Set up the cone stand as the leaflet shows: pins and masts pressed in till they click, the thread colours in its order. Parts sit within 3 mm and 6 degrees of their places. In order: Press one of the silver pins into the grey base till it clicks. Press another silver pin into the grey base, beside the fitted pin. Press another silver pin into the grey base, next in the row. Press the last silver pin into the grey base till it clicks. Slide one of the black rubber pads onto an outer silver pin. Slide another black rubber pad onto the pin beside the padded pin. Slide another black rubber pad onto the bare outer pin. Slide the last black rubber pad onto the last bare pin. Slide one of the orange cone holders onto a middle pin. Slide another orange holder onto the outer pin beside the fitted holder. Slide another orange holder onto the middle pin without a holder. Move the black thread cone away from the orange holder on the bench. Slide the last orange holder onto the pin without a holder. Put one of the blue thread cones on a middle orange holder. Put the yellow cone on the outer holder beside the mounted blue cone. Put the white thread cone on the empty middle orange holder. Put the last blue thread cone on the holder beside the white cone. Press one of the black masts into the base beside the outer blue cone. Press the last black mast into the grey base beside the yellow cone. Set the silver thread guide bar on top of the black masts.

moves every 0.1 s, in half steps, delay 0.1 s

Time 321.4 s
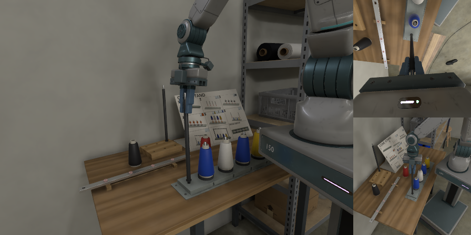C514 R507531395487598488571500429013e565418356

R499512496
R500512497
R502510499
R500508497
R498508494
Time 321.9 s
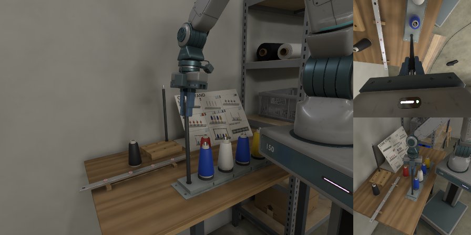C514 R507533395488599489571501429013e563419356

hold
hold
R498502494
R498496494
R499494496
hold
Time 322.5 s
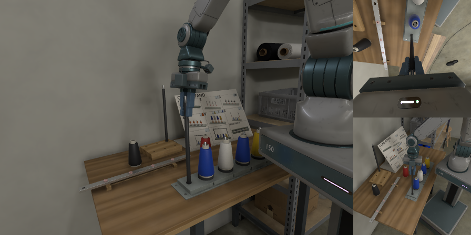C514 R507533395488599489571501429013e563419356

hold
R498494494500500500531
hold
hold
hold
R500492503
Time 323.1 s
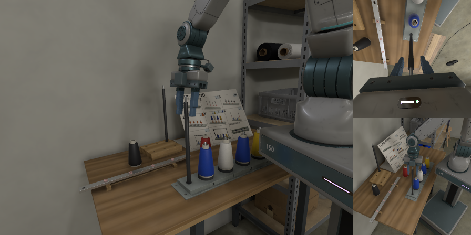C514 R507533394488599489571501429044e564418356

R502478503
R512462516500502500500
R525450536
R527446560502506499500
R518448581502512496500
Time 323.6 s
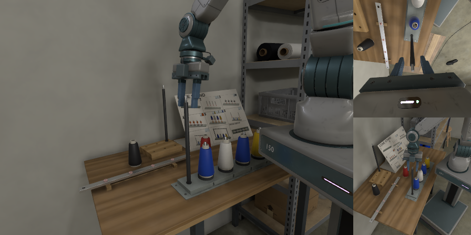C514 R509525398487599489570501429044e571415359

R505458596502516496500
R492468606502518496500
R484474609502520496500
R477480610502520496500
R473484608500520497500
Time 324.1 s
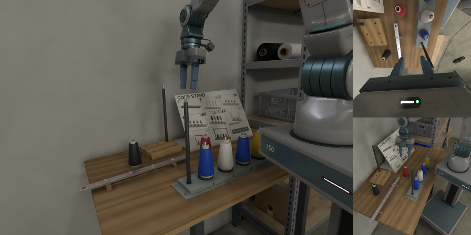C514 R510514424489599492559500419044e562418363

R470486607502518499500
R470488607502516499500e425548556
R469490608500514500500e432552566
R466492608500514503500e442552576
R466494608500514503500
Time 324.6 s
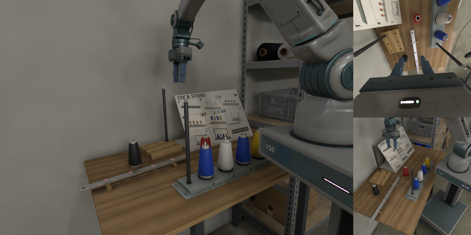C514 R503510453490599494545499411044e540431378

R465498606500514503500
R461502604500512503500
R460506600501512504500
R461508594501514504500
R468506577500514507500
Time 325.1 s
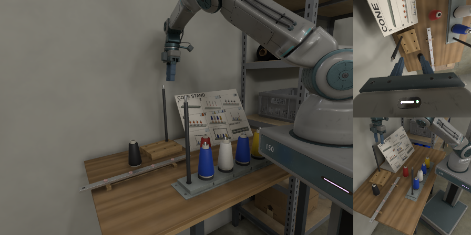C514 R493510482488599494534499406044e531447403

R475506554500510507500
R484502529500508507500
R492500509
hold
hold
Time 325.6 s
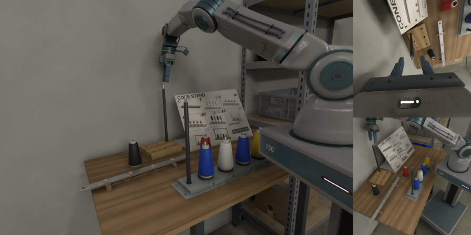C514 R487511494483598495525500403044e531456416

hold
hold
R497512500
R494526499
R492542499
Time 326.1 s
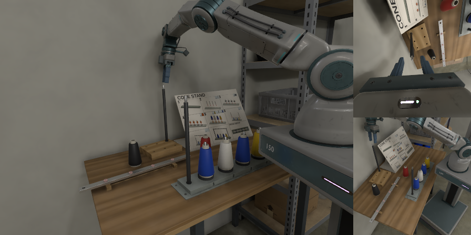C514 R487513494483598495525500403044e531456416

R490554497e482522496
R490560497
R490560497
R493548498
R496532498
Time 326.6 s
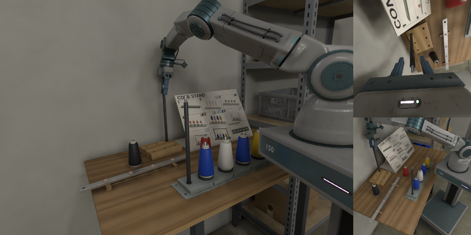C514 R484527494483598495525500403044e527461415

R496516498
hold
hold
R500498500500500500460
R500500500500500500460
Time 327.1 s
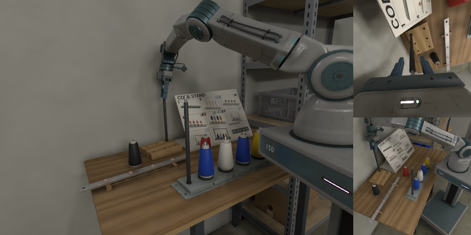C514 R484531494483598495525500403043e526463415

R501500502500500500471
R502500499
R502498499
R502492499
R500480500
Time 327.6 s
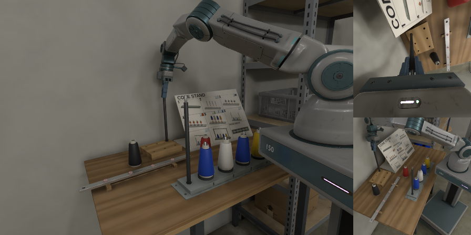C514 R484530494482598496525500403013e526462415

R500464500
R500452500
R500456500
R500468500
R500484500
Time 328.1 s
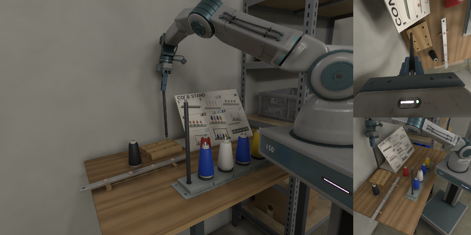C514 R484521494483598495525500403013e528460415

R502494499
hold
hold
R510496493498498501500
R524492485498496504500
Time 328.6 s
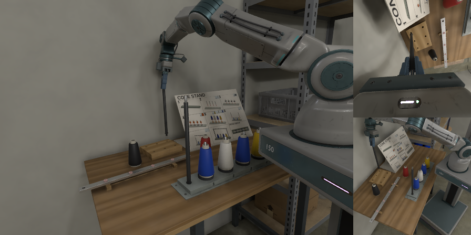C514 R484520493483598495526500403013e528459415

R547484470497492510500
R570478453497490512500e526430448
R584474442496490511500
R592474439498488507500
R597480442498488504500
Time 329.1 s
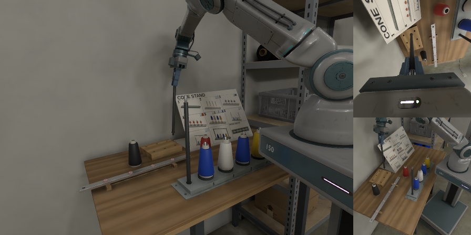C514 R500515482474596491533500406013e534445405

R602484449498490501500
R606488455497492500500
R607492460499492498500
R611496464500494497500e551460474
R612498469500494497500
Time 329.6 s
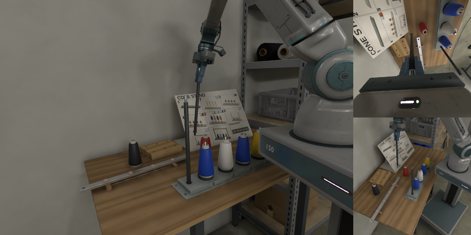C514 R528512470474596488541500409013e549428395

R610502470500496497500
R612504473502496496500
R614506472502496496500
R611510472501496494500
R611512472501498494500
